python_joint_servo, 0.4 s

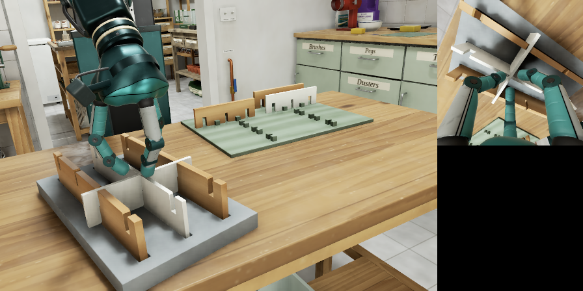R joints 5 8 85 20 -58 146, 492 -2 91, 1 -1 -100, -92 -40 0, 27, tips 0 -17 153, 21 12 153, -21 12 153. Torso joints 840. Base. Camera 976 -11 289, -90 23 -36, 27 96 -6
arm.servo_j([0.081, 0.143, 1.486, 0.355, -1.016, 2.554])
arm.gripper.move(0.027)
arm.move_thumb(0.000, -0.017, 0.153)
arm.move_index(0.021, 0.012, 0.153)
arm.move_middle(-0.021, 0.012, 0.153)
torso.move(0.840)
base.move(0.000, 0.000, 0.000)

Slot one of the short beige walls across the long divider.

arm.servo_j([0.076, 0.134, 1.554, 0.377, -1.092, 2.524])
arm.gripper.move(0.046)
arm.move_thumb(0.000, -0.032, 0.152)
arm.move_index(0.027, 0.015, 0.153)
arm.move_middle(-0.027, 0.016, 0.153)
